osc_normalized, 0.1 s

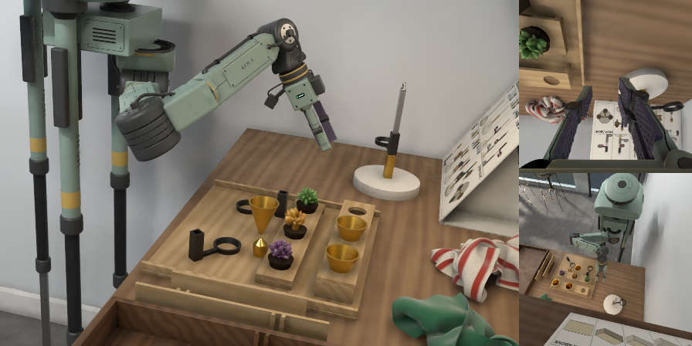R 659 -31 146, 52 5 -86, -9 100 1, 38. Base. Camera 771 -1388 619, -17 91 -39, 97 22 9

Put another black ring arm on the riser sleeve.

[-0.066, -0.101, -0.021, -0.001, 0.014, -0.037, 0.31, 0.000, 0.000, 0.000]
